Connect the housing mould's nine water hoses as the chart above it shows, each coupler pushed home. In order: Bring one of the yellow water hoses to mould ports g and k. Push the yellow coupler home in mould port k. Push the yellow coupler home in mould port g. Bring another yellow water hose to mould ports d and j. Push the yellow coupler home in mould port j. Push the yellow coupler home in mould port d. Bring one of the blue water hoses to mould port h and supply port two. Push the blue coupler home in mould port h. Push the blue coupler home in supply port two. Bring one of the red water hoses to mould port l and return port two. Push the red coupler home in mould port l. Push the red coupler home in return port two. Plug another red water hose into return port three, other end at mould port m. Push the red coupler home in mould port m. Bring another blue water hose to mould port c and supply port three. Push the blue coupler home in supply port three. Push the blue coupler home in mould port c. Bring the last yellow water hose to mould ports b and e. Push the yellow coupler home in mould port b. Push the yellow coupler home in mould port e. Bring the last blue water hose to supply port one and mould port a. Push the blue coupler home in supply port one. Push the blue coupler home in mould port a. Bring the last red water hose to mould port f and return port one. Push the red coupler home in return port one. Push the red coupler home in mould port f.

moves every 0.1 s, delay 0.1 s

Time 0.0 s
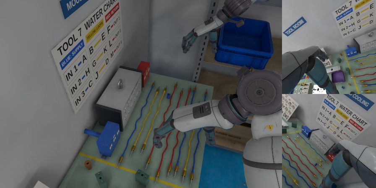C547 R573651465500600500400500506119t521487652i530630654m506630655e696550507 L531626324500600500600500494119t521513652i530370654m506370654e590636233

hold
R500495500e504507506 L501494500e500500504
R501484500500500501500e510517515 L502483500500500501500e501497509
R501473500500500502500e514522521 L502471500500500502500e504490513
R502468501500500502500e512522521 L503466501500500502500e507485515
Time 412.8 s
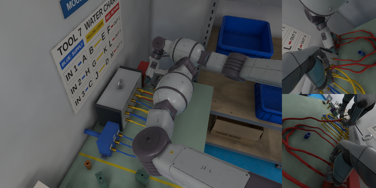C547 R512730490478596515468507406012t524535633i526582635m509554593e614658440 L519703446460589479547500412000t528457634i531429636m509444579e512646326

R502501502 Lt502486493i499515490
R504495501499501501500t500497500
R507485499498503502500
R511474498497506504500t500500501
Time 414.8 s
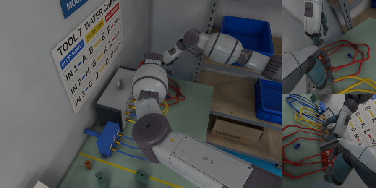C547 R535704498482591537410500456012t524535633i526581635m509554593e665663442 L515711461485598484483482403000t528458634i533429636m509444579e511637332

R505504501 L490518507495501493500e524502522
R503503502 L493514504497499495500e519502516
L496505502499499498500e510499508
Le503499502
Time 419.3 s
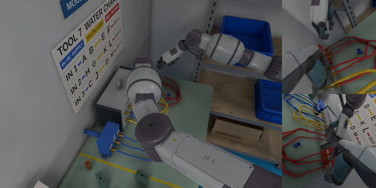C547 R537705499483591538409500459012t524535633i526581635m509554593e668663441 L504714467480598498477493403002t527459634i528428636m509444579e514638333

L511501496501506504500t500503500i501497500
L513501496501506505500t500507501i500493500m500501504
L512501496501506505500t498507501i498494500m500502508e493499494
L507501498t498503500m500502509e495498497
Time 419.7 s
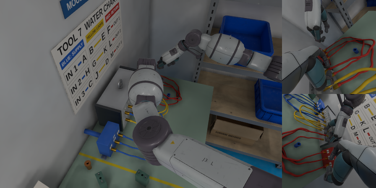C547 R537705499483591538409500459012t524535633i526581635m509554593e668663441 L508714466474597501470493405009t526463634i529423636m509445581e511639330

Lt498498499m500500508
L500500500i499500499m500499506
Li499502499m500499505
Lt500495500i500505500
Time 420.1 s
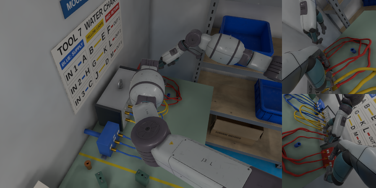C547 R537705499483591538409500459012t524535633i526581635m509554593e668663441 L509715466473596502468493405010t524464634i527421636m509446590e510639330

Lt500496500
Li501505500
Lt500497500i501505500
Lt500497500i500505500
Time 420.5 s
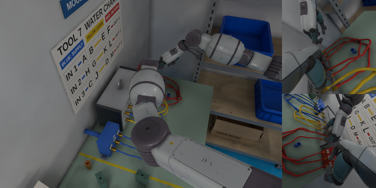C547 R537705499483591538409500459012t524535633i526581635m509554593e668663441 L509714466473596502468493405003t524460633i527426636m509446593e510639330

Lt500497500i500505500
Lt500501500i500505500
L500501500t500499499i500501499
Lt501496497i501503497m500500497
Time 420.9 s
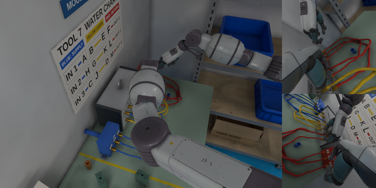C547 R537705499483591539409500459012t524535633i526581635m509554593e668663441 L509714466473596502468493405000t524458634i527432636m509446593e510639330

Lt501491496i501506496m500501496
Lt501490496i501508496
Li502509496m500500496
Lt501493497i501506497m500500496
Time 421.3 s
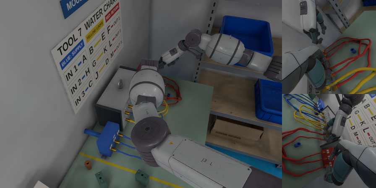C547 R537705499483591538409500459012t524535633i526581635m509554593e668663441 L509715466473596502468493405000t524457633i527432635m509446590e510639330

L499500500t501495498i501504498m500500496
L496500501m500500496
L491500503m500500496
L488500504m500500496
